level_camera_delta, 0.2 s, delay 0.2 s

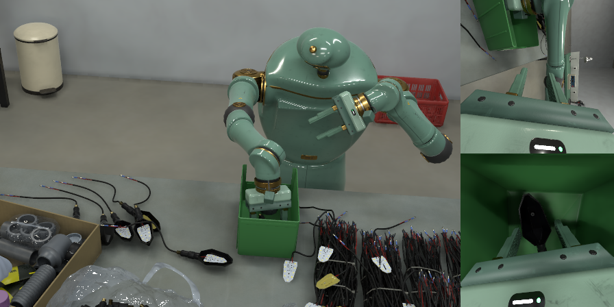R 149 1095 1294, 8 96 -27, -98 2 -21, 68. L 276 900 1509, -88 46 -15, -48 -79 38, 40. Camera 1875, 2 55 84, 100 -4 0

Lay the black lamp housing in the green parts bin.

R501436519500500500500 L500500500
